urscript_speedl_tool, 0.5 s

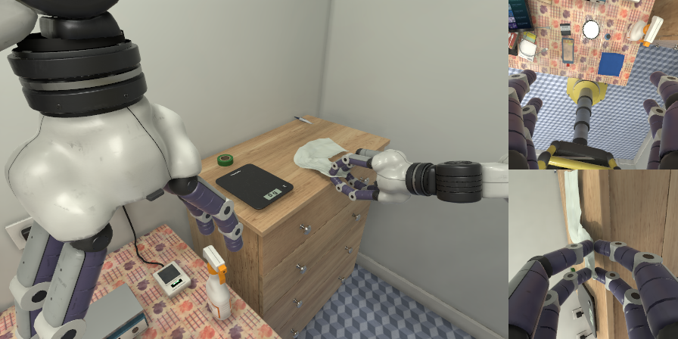R 283 500 775, -52 41 75, 23 91 -34, 0, tips 30 -10 235, 29 13 235, -29 8 236, -29 -15 235. L -130 303 219, 0 100 0, 60 0 80, 202, tips 29 117 235, 29 -117 234, -29 -117 234, -29 117 234. Camera 1485, -1 52 85, 100 2 0

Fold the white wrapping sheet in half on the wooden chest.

speedl(in_tool([-0.001, -0.090, 0.010, -0.53, 0.01, 0.00]), a=5) # right
rq_move(255) # right
set_thumb([0.000, 0.000, 0.000]) # right
set_index([0.000, 0.000, 0.000]) # right
set_middle([0.000, 0.000, 0.000]) # right
set_ring([0.000, 0.000, 0.000]) # right
speedl(in_tool([0.000, 0.000, 0.000, 0.00, 0.00, 0.00]), a=5) # left
rq_move(0) # left
set_thumb([0.000, 0.000, 0.000]) # left
set_index([0.000, 0.000, 0.000]) # left
set_middle([0.000, 0.000, 0.000]) # left
set_ring([0.000, 0.000, 0.000]) # left
